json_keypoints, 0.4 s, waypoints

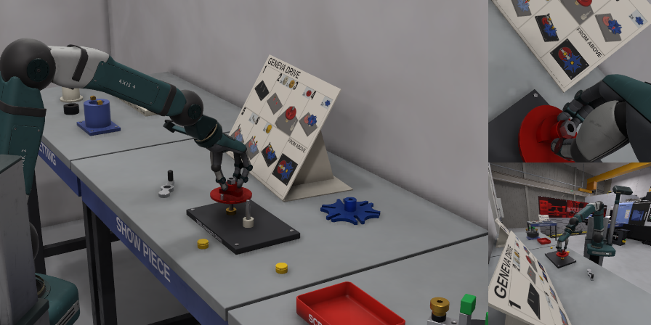R 477 -322 90, 3 -3 -100, 78 -63 4, 19, tips 15 30 124, 24 64 125, 7 64 125. Base. Camera -1175 -790 762, 91 24 -34, 25 -97 -1
{"arm": {"points": [473.5, -319.2, 209.7, 461.7, -310.1, 89.0, 492.1, -334.9, 90.5], "thumb": [14.7, 30.1, 124.0], "index": [24.4, 64.5, 125.3], "middle": [6.5, 64.4, 124.9]}, "base": [0.0, 0.0, 0.000]}

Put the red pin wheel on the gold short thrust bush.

{"arm": {"points": [473.1, -319.1, 176.5, 467.2, -314.8, 56.1, 485.8, -330.1, 57.0], "thumb": [16.7, 52.2, 117.0], "index": [22.1, 52.5, 121.6], "middle": [6.2, 54.0, 120.6]}, "base": [0.2, 0.0, 0.000]}
